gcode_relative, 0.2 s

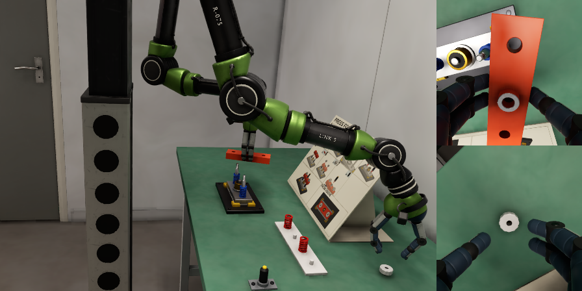R 563 -390 873, -5 3 -100, -84 54 5, 41, tips 0 -29 146, 12 28 147, -12 29 147. L 330 122 930, -1 -3 -100, 35 94 -3, 36, tips 0 27 145, 12 -26 147, -12 -27 147. Base. Camera -16 -1132 1366, 18 94 -30, 98 -17 7

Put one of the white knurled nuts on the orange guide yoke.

T2 G91 G1 X-13.7 Y-25.4 Z6.7 A-0.1 B-0.1 C-22.7 S21.9
